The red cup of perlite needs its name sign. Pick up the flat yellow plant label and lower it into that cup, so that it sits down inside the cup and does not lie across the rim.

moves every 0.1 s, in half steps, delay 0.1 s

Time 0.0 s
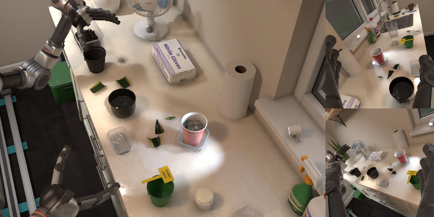C548 R457723395552507585576542450126t500425645i523574647m500574647r477574647e440796319 L447745557566507425430543443126t500576645i523426647m500426647r477426647e373810570

hold
Li500498499r500498499
Li500490495r500490495
Li500486493r500486493
Li500480489r500480489
Li500485491r500485491
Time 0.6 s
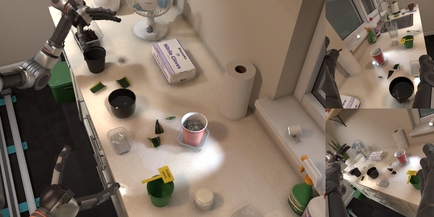C548 R457723395552507585576542450126t500425645i523574647m500574647r477574647e440796319 L447745557566507425430543443126t500576645i523415641m500426647r477415641e373810570

Li500487491r500487491
Li500492493r500492493
Li500494495r500494495
Lt500499500m500501500
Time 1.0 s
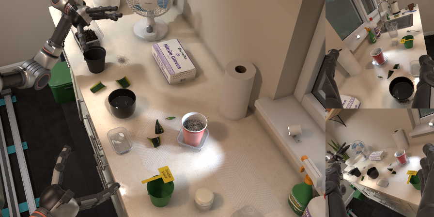C548 R457723395552507585576542450126t500425645i523574647m500574647r477574647e440796319 L447745557566507425430543443126t500576645i523400631m500426647r477400631e373810570

L504502494499500504500t500494500m500506500
L512506485498498511500t500488500m500512500
L520510472496498518500t500489500m500511500
L530514463494496525500t500490500m500511500
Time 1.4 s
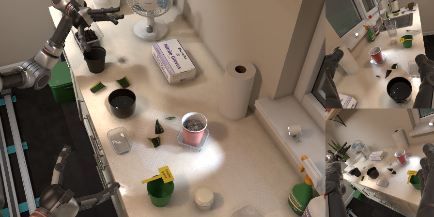C548 R457723395552507585576542450126t500425645i523574647m500574647r477574647e440796319 L449746555566510426428538441114t500567646i523397629m500435647r477397629e373809570

L536516456494496532500t500493500m500511500
L536518452493496534500t500494500m500510500
L536520452493496534500t500494499m500504499
L536520452493496534500t500493499m500503500e527486493
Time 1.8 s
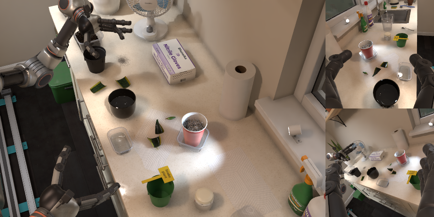C548 R457723395552507585576542450126t500425645i523574647m500574647r477574647e440796319 L457750545564522426423516438093t500559646i523397629m500448647r477397629e376807570

L538520451493496534500t500499500m500502500e532484489
L538520451494494534500t500500501i500502501m500509500r500502501e532482489
L538520449494494534500t500501500i500501500m500501500r500501500
L538520449493496534500t500499499i500499499m500501500r500499499
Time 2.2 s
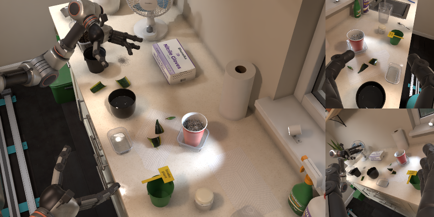C548 R457723395552507585576542450126t500425645i523574647m500574647r477574647e440796319 L465755534559534427424493435086t500556646i523399630m500453647r477399630e383804568

L538522451493496534500t500495499m500497500
L538522451493496534500
L538522449493496534500
L540522449494494534500
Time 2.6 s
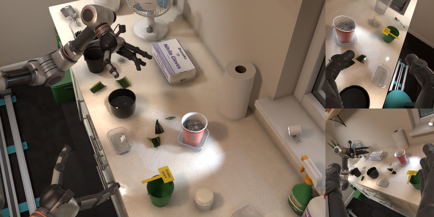C548 R457723395552507585576542450126t500425645i523574647m500574647r477574647e440796319 L473760523550545426431469434084t500553645i523397628m500451647r477397628e391799565

L539524447494494534500e542484467
L537524447493496534500
L539526447493496534500
L541528446494494534500
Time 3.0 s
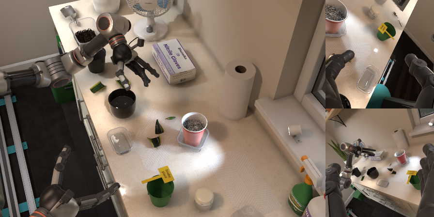C548 R457723395552507585576542450126t500425645i523574647m500574647r477574647e440796319 L482766511539553425445448435083t500552645i523397629m500451647r477397629e400795558

L539528447494494532500
L538528445492496532500
L540530442493496534500
L539534440493494534500
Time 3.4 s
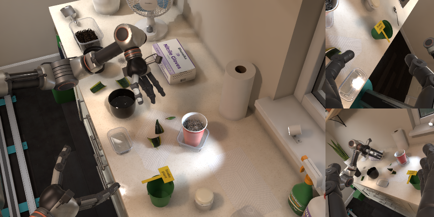C548 R457723395552507585576542450126t500425645i523574647m500574647r477574647e440796319 L491772498527557423463432437083t500552645i523397629m500451647r477397629e408790549

L540536438494494534500
L540538438494494534500
L539542436494494532500
L538548432493496530500
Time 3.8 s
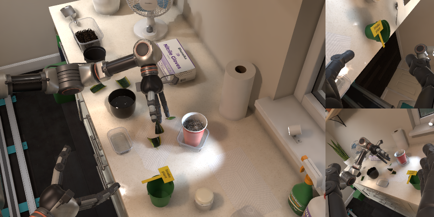C548 R457723395552507585576542450126t500425645i523574647m500574647r477574647e440796319 L499781484514559420485422439083t500552645i523397629m500451647r477397629e416785538

L533550436494496525500
L525546443496496520500
L514540455498496513500
L508534468
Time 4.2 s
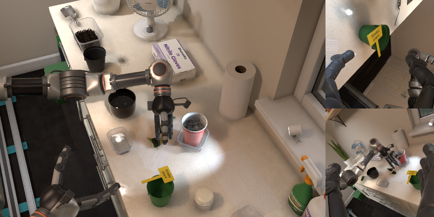C548 R457723395552507585576542450126t500425645i523574647m500574647r477574647e440796319 L505791471505557418502418443083t500552645i523397629m500451647r477397629e422779524

L504522482501500502500
L502508493
hold
hold
